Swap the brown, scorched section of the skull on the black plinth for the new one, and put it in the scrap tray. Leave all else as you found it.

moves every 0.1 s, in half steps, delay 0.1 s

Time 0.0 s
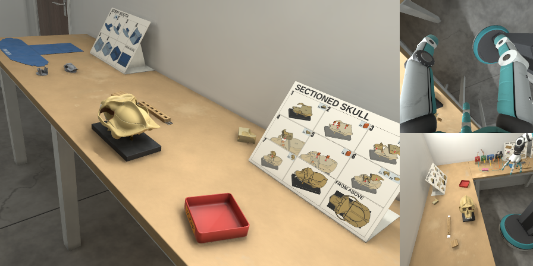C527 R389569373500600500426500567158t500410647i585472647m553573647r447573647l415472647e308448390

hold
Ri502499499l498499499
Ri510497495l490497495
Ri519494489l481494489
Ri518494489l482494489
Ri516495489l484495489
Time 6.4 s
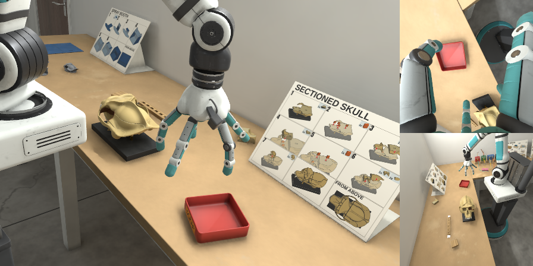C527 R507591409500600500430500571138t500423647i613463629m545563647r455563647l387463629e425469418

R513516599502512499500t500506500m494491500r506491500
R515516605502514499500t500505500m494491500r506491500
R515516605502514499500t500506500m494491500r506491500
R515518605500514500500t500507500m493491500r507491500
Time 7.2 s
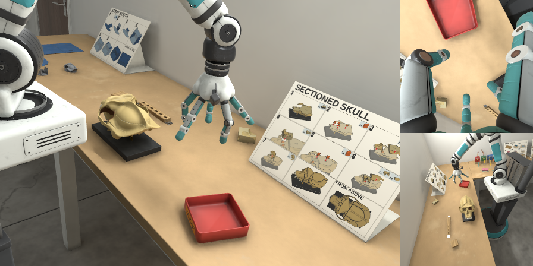C527 R514598452500600499445501584100t500439647i613463629m533546647r467546647l387463629e436472428

R515518605503514500500t500501499m496495499r504495499
R515518605503514500500t500500499m499499500r500499500
R515516605502514499500t500502500r500500499
R517516604502514499500t500509499i499501501m497496499r503496499l501500501
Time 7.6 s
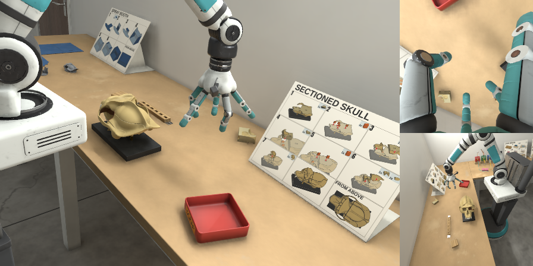C527 R518603479500600499456501590093t500443646i613463629m531543647r468543647l387463629e446479441

R521520603502514499500t500501500i500501500m501501500r500501500l500501500
R531522599502514499500t500500501i500500499m501501500l500500499
R540526595502514499500t500498501i501499499
R548530589503514500500l497499497
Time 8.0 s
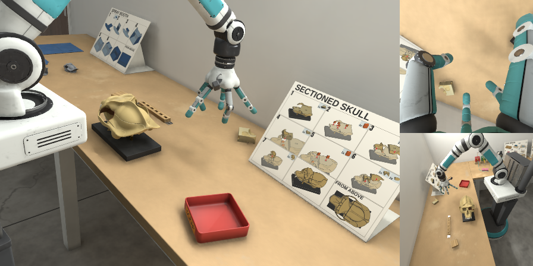C527 R525608501500600499466501594091t500446647i612464629m531543647r469543647l390464632e455489453

R556532583503514500500
R566534576502514499500l496499496
R571536569502512499500l497499497
R571536562502512499500
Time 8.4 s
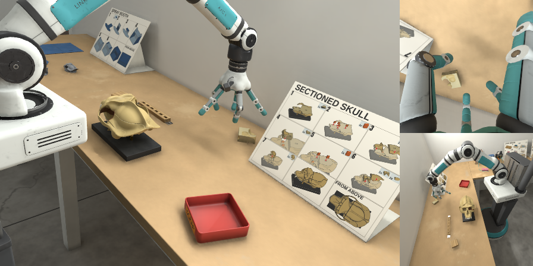C527 R539615519499600499476501597091t500446647i613463629m532543647r469544647l389464631e466507464

R563532553502510499500
R552526541502508499500
R540518530502506499500
R525512521
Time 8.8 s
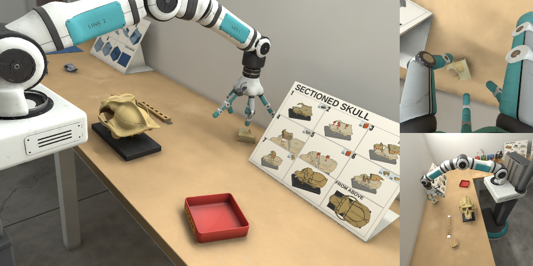C527 R551622529499600499482501598091t500446647i613463629m532543647r469544647l389464631e473528470

R514506512500502497500
R505502504
R502498499502500499500
hold
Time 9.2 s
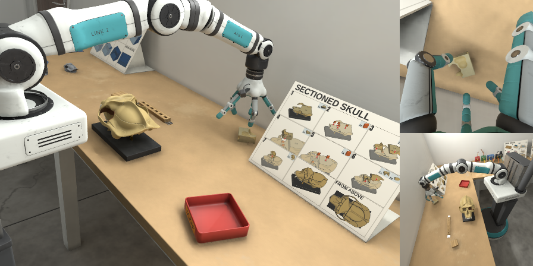C527 R553623530500600499483501599091t500446647i613463629m532543647r469544647l388464630e474532471

hold
hold
R499498498
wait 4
R498498497
R496496495
hold
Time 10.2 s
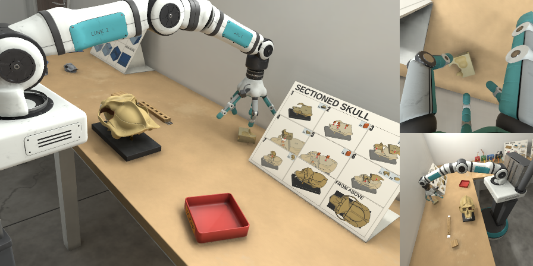C527 R553623530500600500483500599091t500446647i613463629m532543647r469544647l388464630e474532471

hold
hold
R500510497
R505522496
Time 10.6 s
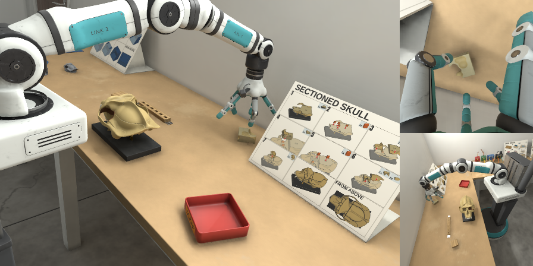C527 R553623530500600500483500599091t500446647i613463629m532543647r469544647l388464630e475532471

R509536496
R511544495
R506542495
R503534498
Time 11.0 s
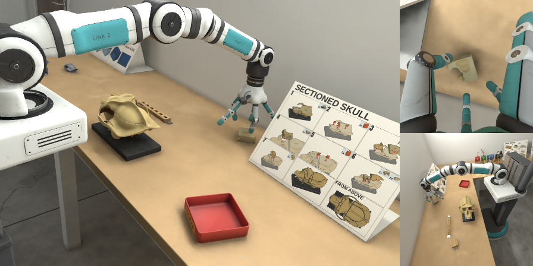C527 R555631530500600500483500599091t500446647i613463629m532543647r469544647l388464630e476540472

R500526497
R498522497
R499516498
R499514498
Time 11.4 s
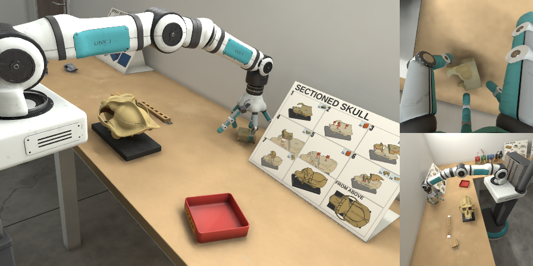C527 R555637530500600500483500599091t500446647i613463629m532543647r469544647l388464630e477543472

R499508498
R499502498
hold
R498498497
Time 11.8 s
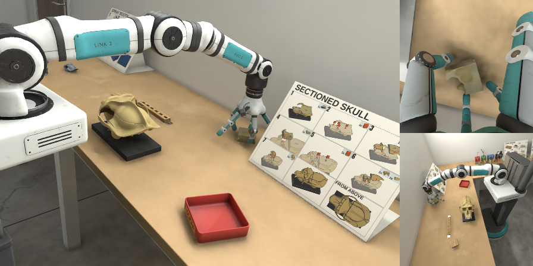C527 R555639530500600500483500599091t500446647i613463629m532543647r469544647l388464630e477546472

hold
hold
hold
R499500498t500504500m498497500r502497500l499499499
R499500498502500499500t500505500m497496500r503496500
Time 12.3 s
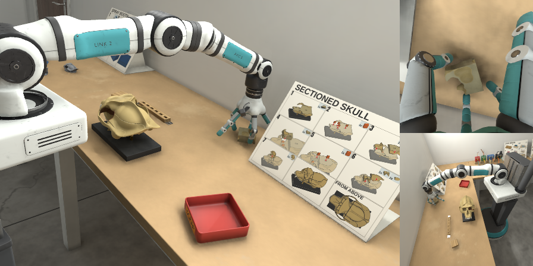C527 R555639530500600500483500599090t500447647i613463629m531543647r469543647l389464631e477546472

R497500500t500505500m497496500r503496500
Rt500506500m497496500r503496500l499500499
Rt500506500m497496500r503496500
Rt500506500m497496500r503496500
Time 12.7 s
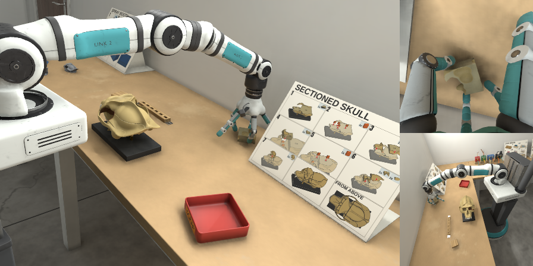C527 R555640530500600500483500599078t500454647i613463629m528538647r472539647l388464630e477545472

Rt500506500m497496500r503496500
Rt500506500m497496500r503496500
Rt500501500m497496500r500499500
Rm499499500
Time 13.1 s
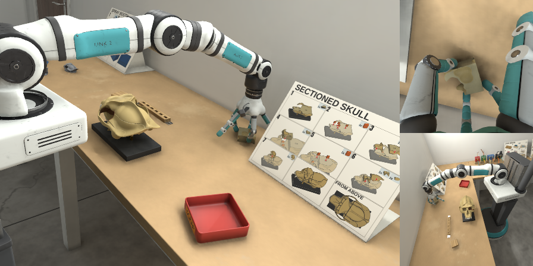C527 R555640530500600500483500599070t500458647i613463629m525535647r474536647l389464631e477545472

R498492497t500507498i499501501m497497499r503495499l499500499
R498484497t500513496i496501504m495494498r507491498l502501501
R499470498t500516494i493502506m493491496r509488496l505502504
R499462498t500514495i494502505l506502505
